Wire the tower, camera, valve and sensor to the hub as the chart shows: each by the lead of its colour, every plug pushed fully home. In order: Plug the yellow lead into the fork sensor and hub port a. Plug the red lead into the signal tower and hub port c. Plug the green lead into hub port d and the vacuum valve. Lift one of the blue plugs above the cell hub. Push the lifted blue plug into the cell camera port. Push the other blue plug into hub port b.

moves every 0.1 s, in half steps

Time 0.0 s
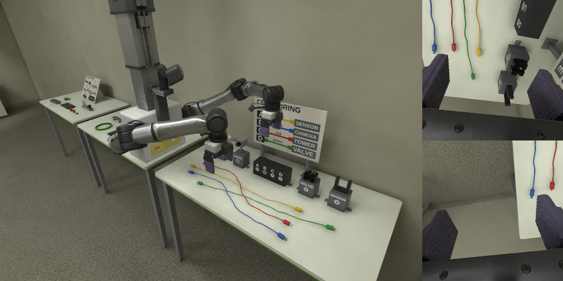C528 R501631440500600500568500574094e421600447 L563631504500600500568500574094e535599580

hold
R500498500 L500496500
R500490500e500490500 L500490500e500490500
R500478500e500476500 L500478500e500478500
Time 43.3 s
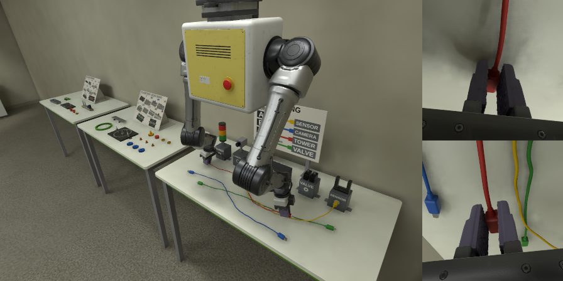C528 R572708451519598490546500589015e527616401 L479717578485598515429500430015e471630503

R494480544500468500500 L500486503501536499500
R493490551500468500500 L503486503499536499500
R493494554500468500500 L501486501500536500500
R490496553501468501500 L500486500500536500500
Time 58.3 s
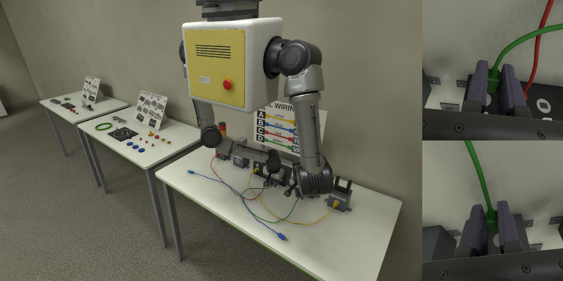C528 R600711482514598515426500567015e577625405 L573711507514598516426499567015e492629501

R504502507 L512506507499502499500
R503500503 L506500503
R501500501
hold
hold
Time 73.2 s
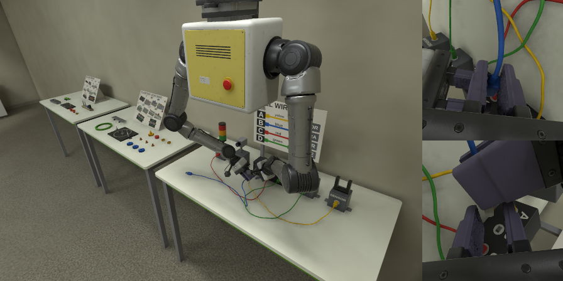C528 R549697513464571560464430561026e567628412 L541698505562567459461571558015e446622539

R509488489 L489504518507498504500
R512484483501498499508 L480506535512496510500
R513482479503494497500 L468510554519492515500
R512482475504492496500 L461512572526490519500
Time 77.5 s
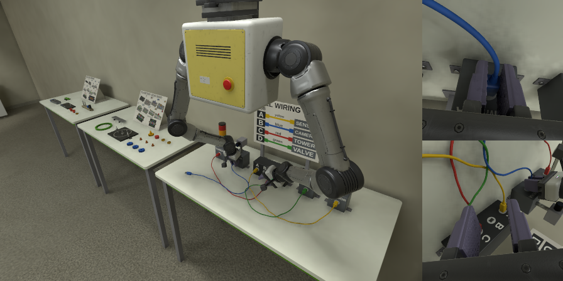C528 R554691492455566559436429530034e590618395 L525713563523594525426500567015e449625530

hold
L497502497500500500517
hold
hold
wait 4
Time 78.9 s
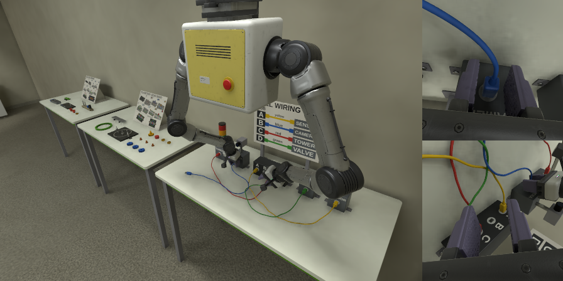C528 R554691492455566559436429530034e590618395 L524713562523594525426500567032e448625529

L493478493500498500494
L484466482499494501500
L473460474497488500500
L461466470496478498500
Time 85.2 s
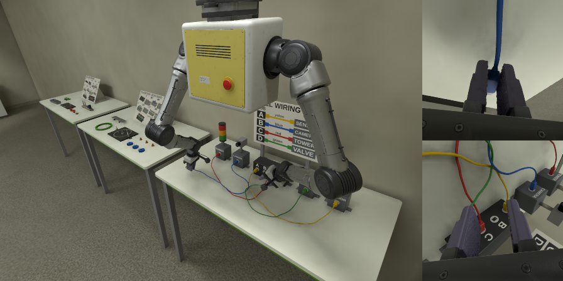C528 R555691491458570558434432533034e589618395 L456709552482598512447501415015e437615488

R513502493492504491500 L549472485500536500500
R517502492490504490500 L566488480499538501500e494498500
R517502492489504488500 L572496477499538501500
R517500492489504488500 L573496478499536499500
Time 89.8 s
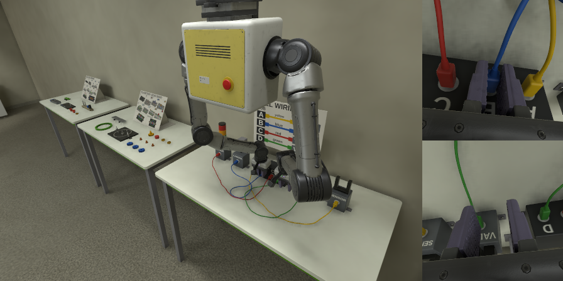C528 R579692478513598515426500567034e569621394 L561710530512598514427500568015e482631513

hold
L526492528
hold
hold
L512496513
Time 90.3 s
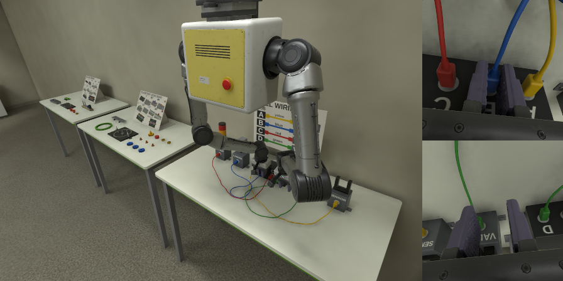C528 R579693478513598515426500567034e569621394 L561710530512598514426500568015e482631513

L500500500
L499500499
L497500497
L497500497501500499500
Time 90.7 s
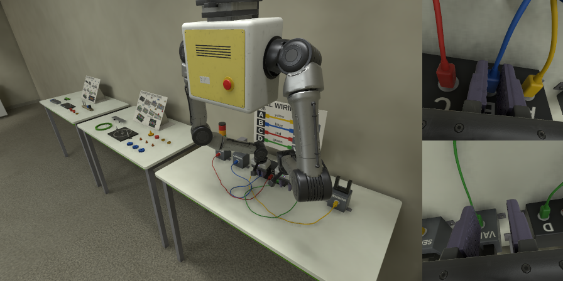C528 R580692479513598515426500567034e569621394 L561711530514598516426500568015e480631512

hold
hold
L500500500
hold
hold
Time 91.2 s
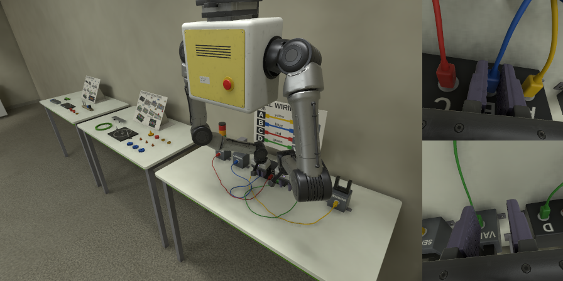C528 R580692479513598515426500567034e569621394 L561711530515598516426500568015e480631512

hold
L500500500500500500517
hold
hold
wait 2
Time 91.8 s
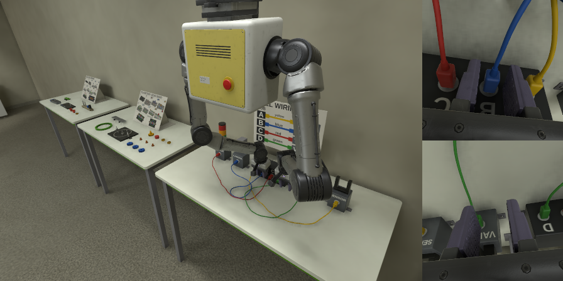C528 R580692479513598515426500567034e569621394 L561711530515598516426500568032e480631512

hold
hold
hold
L497490497
L493478493
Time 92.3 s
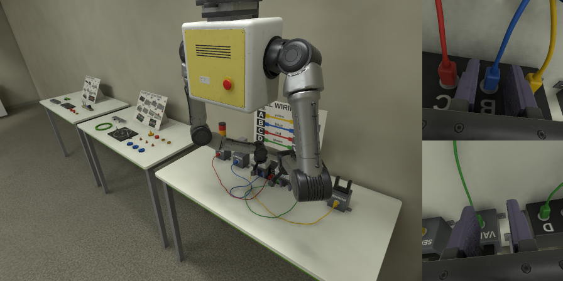C528 R580692479513598515426500567034e569621394 L560709529515598516426500568032e480631512

L485466484
L474460478500500500540
L455460479499500501540
L438466487499500501540
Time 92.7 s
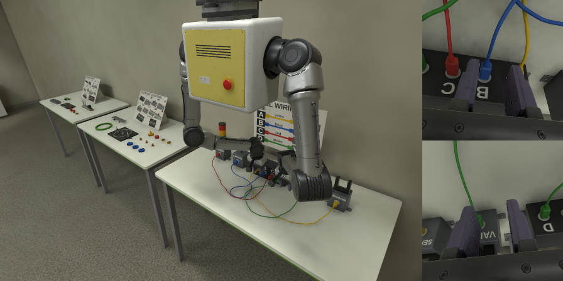C528 R580692479513598515426499567034e569621394 L553700525514598515427500568034e471631508

L423474506500498500540
L414480520500498500540
L409482528500500500540
L408482531500500500538e413474524
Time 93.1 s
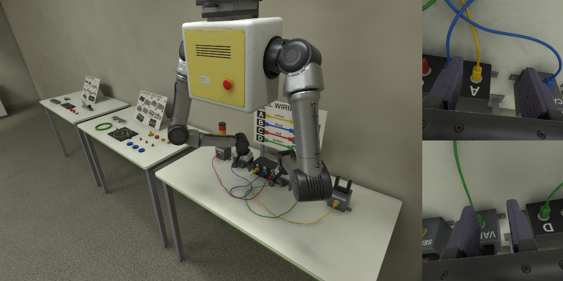C528 R580692479513598515426499567034e569621394 L534696530515598515426501567070e452627509

L413482530e417472526
L420482528e427470522
L437486521
L460492513
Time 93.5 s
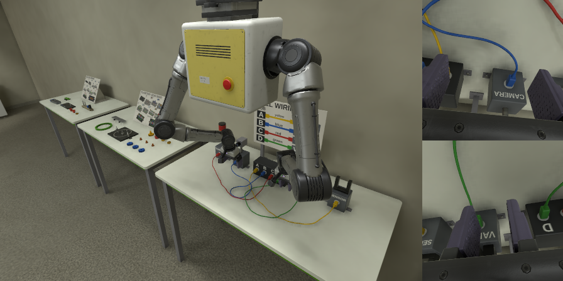C528 R580692479513598515426499567034e569621394 L518692535515598515426501567094e436621513

L483496505
hold
hold
hold
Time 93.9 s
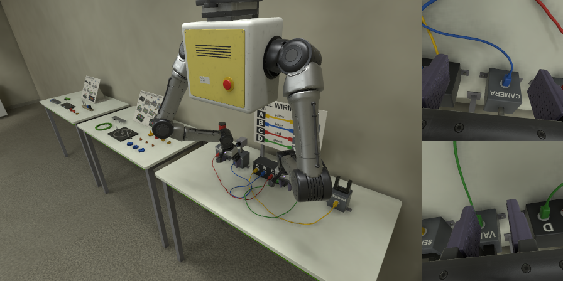C528 R580692479513598515426500567034e569621394 L517692535515598515426501567094e434619514

hold
hold
hold
hold
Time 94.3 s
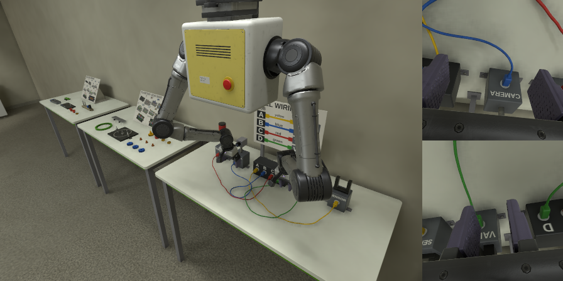C528 R580692479513598515426500567034e569621394 L517692535514598515426500567094e434619514

hold
hold
hold
hold
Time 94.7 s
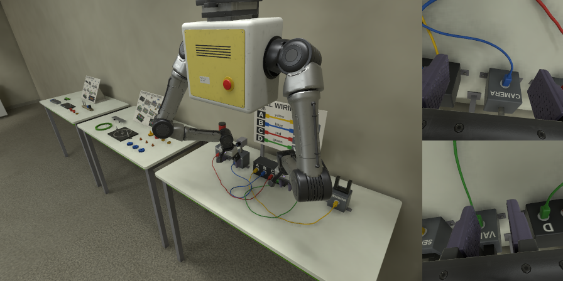C528 R580692479513598515426500567034e569621394 L517692535514598515426500567094e434619514

done
